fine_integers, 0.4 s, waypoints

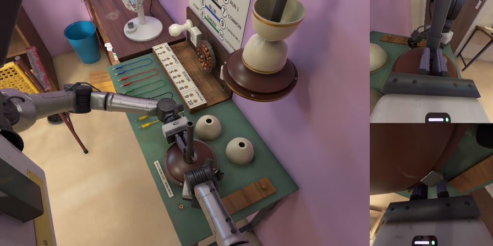R 450 -21 13, 0 -1 -100, 81 -58 1, 21. L 480 132 107, 0 -100 -1, -100 0 0, 12. Base. Camera 308 -250 866, 23 52 -83, 90 -43 -2
45047,-2093,1282,27862,14334,11,2105,48049,13234,10740,12137,-12134,12072,1173,0,0,0

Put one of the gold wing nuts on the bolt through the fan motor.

45050,-2102,1296,27863,14327,10,0,48046,13231,10746,12135,-12133,12074,0,9,0,1
